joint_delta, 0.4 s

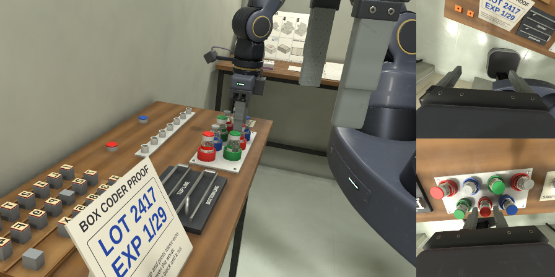R joints -13 30 -15 126 -28 28 40, 357 -201 68, -1 0 -100, -23 -97 1, 35. L joints -19 -5 -19 113 -23 74 7, 329 292 282, 0 0 -100, 0 -100 0, 110. Torso joints 530. Camera 425 597 353, 0 -92 -38, -100 -4 9

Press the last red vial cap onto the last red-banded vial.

R499470523459528567477500 L500501500499500500500500
